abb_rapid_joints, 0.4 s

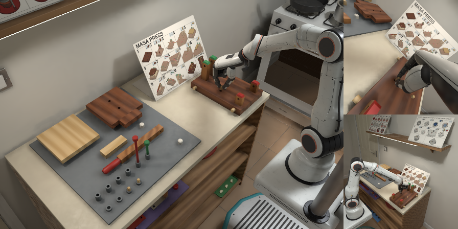R joints 22 9 118 37 36 -83, 596 -111 77, 0 0 -100, 96 28 0, 0, tips 21 52 176, 23 79 177, 10 64 89, -14 60 80, -31 59 72. Torso joints 480. Base. Camera -80 916 1070, 50 -50 -71, -70 -71 1
MoveAbsJ [22.0,9.1,117.7,36.6,36.0,-82.9], vmax, fine, tool0;
g_MoveTo 0.0;
Set_thumb [21.4,52.2,176.0];
Set_index [23.0,78.7,177.5];
Set_middle [9.5,64.2,89.3];
Set_ring [-14.3,60.2,79.5];
Set_little [-30.9,59.4,72.2];
Set_torso [480.0];
Set_base [0.0,0.0,0.0];

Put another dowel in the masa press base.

MoveAbsJ [21.8,9.6,117.5,37.0,35.5,-82.9], vmax, fine, tool0;
Set_thumb [23.3,72.5,168.7];
Set_index [26.8,58.7,169.3];
Set_middle [9.4,63.6,89.4];
Set_ring [-14.7,60.4,79.7];
Set_little [-30.3,59.3,72.2];
